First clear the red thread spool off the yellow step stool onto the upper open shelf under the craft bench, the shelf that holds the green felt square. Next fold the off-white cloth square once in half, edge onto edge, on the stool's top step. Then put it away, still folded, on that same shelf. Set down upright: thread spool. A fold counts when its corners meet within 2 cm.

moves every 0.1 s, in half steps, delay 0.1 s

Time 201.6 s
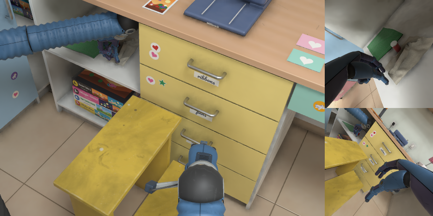C548 R523704381504598521519479596065t515501643i524581642m506581642r491531571e507684228 L458753546504600497584495446016t515474644i524443642m506443642r491469571e361700491

L521506513502496502500t500499500i500502500m500502500r500499500
L517510507502496504500t500497500m500502500r500500499
L510510503504496506500t500502500r500501501
L504512502
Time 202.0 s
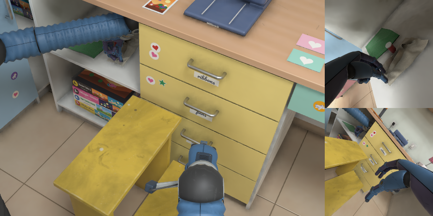C548 R523705382504598521519479596065t515501643i524581642m506581642r491531571e507684228 L462755549502600498586497449010t515470644i524445642m506445642r491468570e367701490

L502510500
L500510498
L500506498
hold
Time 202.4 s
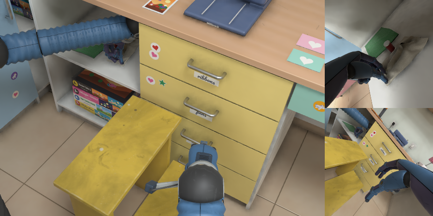C548 R523705381504598521519479596065t515501643i524581642m506581642r491531571e507684228 L462758549501600499586499449011t515471644i524445642m506445642r491469570e369702489

hold
Lt500501500
L500500498
L500502500
Li500499501
L502502498
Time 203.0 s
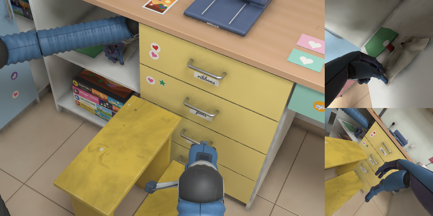C548 R523704381504598521519479596065t515501643i524581642m506581642r491531571e507684228 L462758549501600499586498449012t515472644i524445642m506445642r491469570e369702489

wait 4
L500502498
Lt500501499
hold
L500504498
Lt500502500i501499500
Lt500503500
hold
hold
Li500499500
Lt500503499
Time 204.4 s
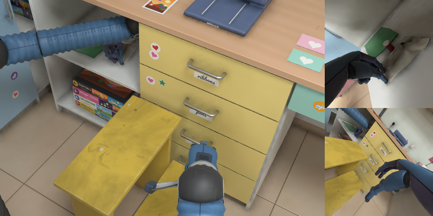C548 R523705381504598521519479596065t515501643i524581642m506581642r491531571e507684228 L462758549502600499586498449012t515471644i524444642m506445642r491469570e369702489

hold
L500504500498500498500
L500504500496500494500t500504500
Li499500501
L500504498t501504500
hold
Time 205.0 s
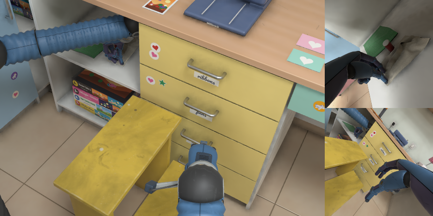C548 R523704381504598521519479596065t515501643i524581642m506581642r491531571e507684228 L462758549504600497586495449012t515472644i524445642m506445642r491469570e368702489

Lm500499501
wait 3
L500504498500498500500t500505499i501495500m500496500
L496504500t500509500i501491500m500492500
L494504500500498502500t500514499i501486500m500488500
